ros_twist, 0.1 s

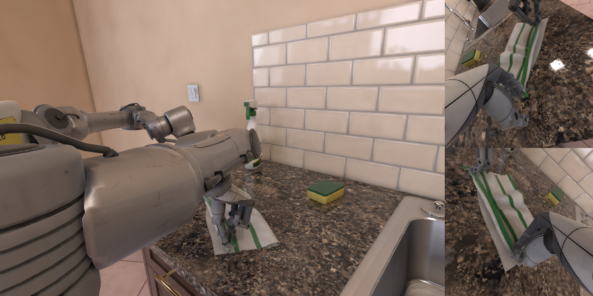R 578 46 929, -12 -13 -99, 67 72 -17, 0, tips 17 42 134, 18 55 134, 7 49 69, -11 46 61. L 490 304 932, -14 9 -99, -82 54 17, 50, tips 13 -18 134, 25 -84 135, 6 -84 135, -11 -84 131. Camera 596 -445 1284, -3 96 -28, 100 1 -7

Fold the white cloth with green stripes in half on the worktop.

right_twist: {linear: {x: 0.000, y: -0.004, z: 0.018}, angular: {x: 0.00, y: 0.00, z: 0.00}}
right_gripper: {position: 0.000}
right_thumb: {thumb_x: 0.000, thumb_y: 0.000, thumb_z: 0.000}
right_index: {index_x: 0.000, index_y: 0.000, index_z: 0.000}
right_middle: {middle_x: 0.000, middle_y: 0.005, middle_z: -0.010}
right_ring: {ring_x: 0.000, ring_y: 0.000, ring_z: 0.000}
left_twist: {linear: {x: 0.000, y: 0.000, z: 0.000}, angular: {x: 0.00, y: 0.00, z: 0.00}}
left_gripper: {position: 0.050}
left_thumb: {thumb_x: 0.000, thumb_y: 0.000, thumb_z: 0.000}
left_index: {index_x: 0.000, index_y: 0.000, index_z: 0.000}
left_middle: {middle_x: 0.000, middle_y: 0.009, middle_z: 0.000}
left_ring: {ring_x: 0.000, ring_y: 0.000, ring_z: 0.000}
